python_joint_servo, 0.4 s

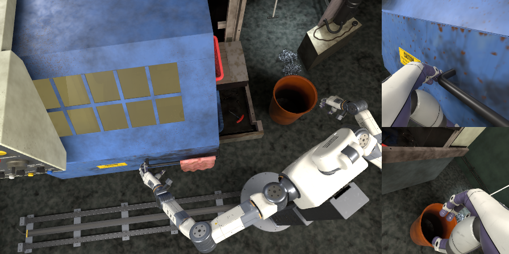R joints -50 28 44 126 59 -58 -18, 265 -464 941, -1 0 -100, 100 3 -1, 38, tips 15 21 125, 23 73 125, 6 73 125, -10 40 66, -22 39 60. L joints 69 85 -109 78 -116 -20 -104, 554 581 1014, 57 -48 -67, -78 -57 -27, 96, tips 15 12 123, 21 -102 125, 4 -106 125, -13 -107 122, -28 -104 102. Torso joints 830. Base. Camera 149 544 2565, 29 -16 -94, -57 -82 -4
right.servo_j([-0.870, 0.482, 0.776, 2.197, 1.036, -1.019, -0.315])
right.gripper.move(0.038)
right.move_thumb(0.015, 0.021, 0.125)
right.move_index(0.023, 0.073, 0.125)
right.move_middle(0.006, 0.073, 0.125)
right.move_ring(-0.010, 0.040, 0.066)
right.move_little(-0.022, 0.039, 0.060)
left.servo_j([1.209, 1.484, -1.904, 1.360, -2.026, -0.351, -1.810])
left.gripper.move(0.096)
left.move_thumb(0.015, 0.012, 0.123)
left.move_index(0.021, -0.102, 0.125)
left.move_middle(0.004, -0.106, 0.125)
left.move_ring(-0.013, -0.107, 0.122)
left.move_little(-0.028, -0.104, 0.102)
torso.move(0.830)
base.move(0.000, 0.000, 0.000)

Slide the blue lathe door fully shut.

right.servo_j([-0.873, 0.482, 0.781, 2.188, 1.049, -1.015, -0.327])
right.move_middle(0.006, 0.074, 0.125)
right.move_ring(-0.010, 0.040, 0.065)
right.move_little(-0.021, 0.039, 0.060)
left.servo_j([1.207, 1.492, -1.898, 1.384, -2.009, -0.345, -1.844])
left.gripper.move(0.089)
left.move_index(0.022, -0.094, 0.128)
base.move(-0.005, -0.009, 0.000)
